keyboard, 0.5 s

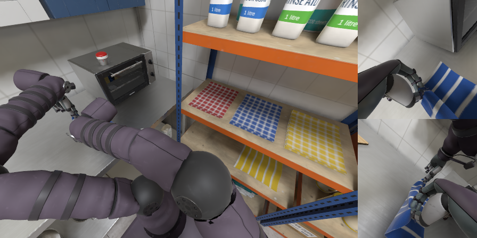R -381 483 353, -16 98 9, -85 -19 49, 0, tips 16 37 138, 23 50 140, 6 48 139, -10 37 58, -23 35 52. L -545 485 471, 12 98 -13, 63 -18 -76, 0, tips 16 -37 138, 23 -50 140, 6 -49 139, -10 -37 57, -23 -36 52. Camera 1000, 0 73 68, 100 0 0

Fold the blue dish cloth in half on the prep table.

R> d13 f15 w24 k1 l2 L> d12 f15 w24 i4 e2 j3
